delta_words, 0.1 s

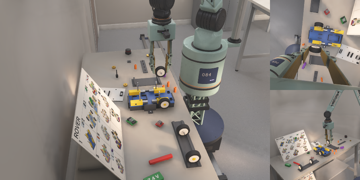R 113 633 1083, 1 100 -2, -99 1 -11, 56. Base. Camera 798, -2 58 81, 100 3 0

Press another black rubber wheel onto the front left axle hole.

R left 6 down 42 away 22 tipaway 2 tipleft 1 close 12 B500500500
